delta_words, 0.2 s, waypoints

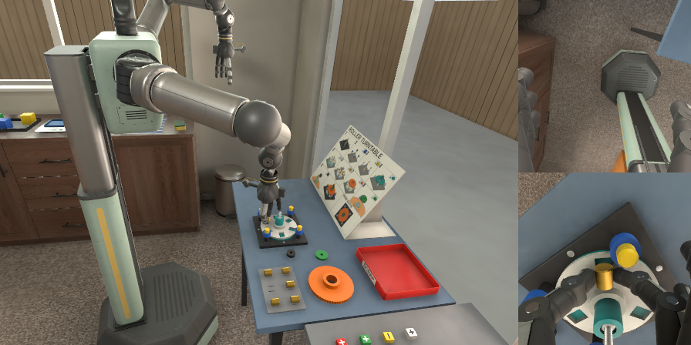R 51 649 850, 0 100 -1, 35 1 93, 13, tips 0 -17 145, 23 78 145, 0 14 146, -23 78 145. L -138 280 1367, 0 100 0, 34 0 -94, 126, tips 0 76 145, 23 -74 147, 0 -74 147, -23 -74 147. Base. Camera 696, 2 48 88, 100 -4 0

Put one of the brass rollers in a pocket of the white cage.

R left 1 down 4 away 1 tipaway 0 close 13t500506498i500500500m500489496r500500500 L right 0 tipaway 0 B500500500
